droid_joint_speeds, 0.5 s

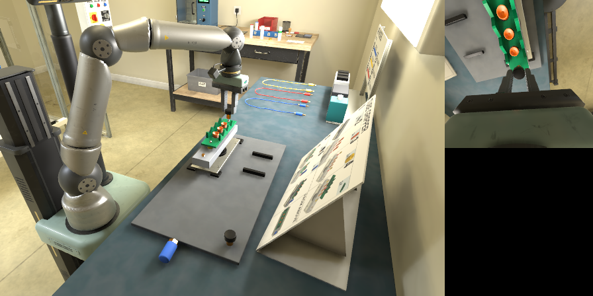R joints -64 15 -19 82 5 83 -35, 364 372 139, 0 0 -100, -98 17 0, 26. Torso joints 319. Camera 662 -438 529, -31 78 -54, 92 38 2

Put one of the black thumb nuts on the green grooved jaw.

[0.00, 0.00, 0.00, 0.02, 0.00, -0.02, 0.00, 0.88, 0.000]
